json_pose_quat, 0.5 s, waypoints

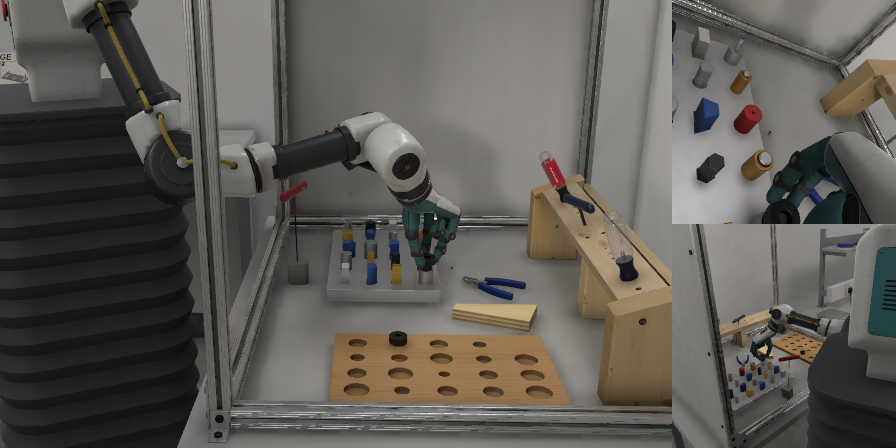R 487 -326 851, 0 1 -100, 89 46 0, 21, tips 7 28 123, 24 60 124, 4 67 125, -10 43 56, -22 42 51. Base. Camera -103 -1399 1315, 36 88 -32, 93 -38 -1
{"arm": {"position": [0.487, -0.326, 0.851], "rotation": [0.000, -0.519, -0.855, -0.003], "gripper": 0.021, "thumb": [0.007, 0.028, 0.123], "index": [0.024, 0.060, 0.124], "middle": [0.004, 0.067, 0.125], "ring": [-0.010, 0.043, 0.056], "little": [-0.022, 0.042, 0.051]}, "base": [0.000, 0.000, 0.000]}

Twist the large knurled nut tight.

{"arm": {"position": [0.489, -0.328, 0.851], "rotation": [-0.002, -0.528, -0.849, 0.001], "gripper": 0.008, "thumb": [0.010, 0.033, 0.123], "index": [0.024, 0.059, 0.124], "middle": [0.005, 0.064, 0.124], "ring": [-0.010, 0.044, 0.055], "little": [-0.021, 0.042, 0.051]}, "base": [0.000, 0.000, -0.001]}
